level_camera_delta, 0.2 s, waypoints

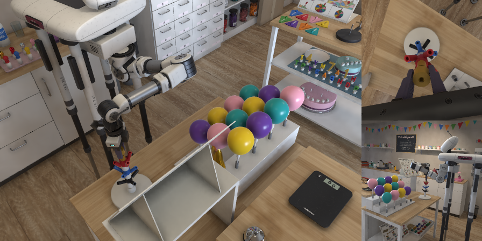R -287 943 796, 0 100 0, 10 0 99, 30. Base. Camera 2004, -3 70 72, 100 5 0

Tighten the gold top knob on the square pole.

R500502500500523500496 B500500500
